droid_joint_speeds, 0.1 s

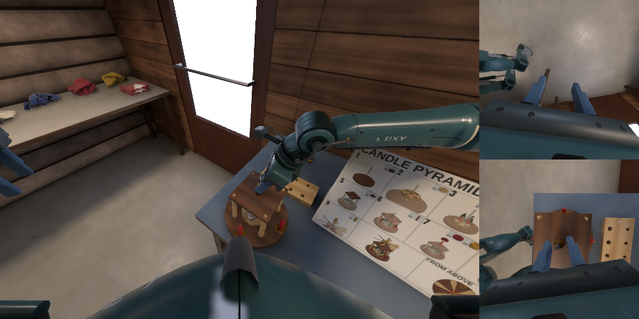R joints 101 43 -104 123 -92 58 14, 391 -62 190, 14 36 -92, 93 -38 -1, 30. L joints 97 93 -77 110 97 -109 -45, 327 469 285, 0 -1 -100, 89 45 0, 51. Torso joints 395. Base. Head 0 43. Camera 112 0 548, 73 0 -69, 0 -100 0

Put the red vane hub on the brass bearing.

[0.30, 0.15, -0.05, 0.10, 0.29, 0.03, -0.12, 0.73, 0.00, 0.01, 0.00, 0.01, 0.00, 0.00, 0.00, 0.54, 0.002, 0.000, 0.000, 0.00, 0.00, 0.00]
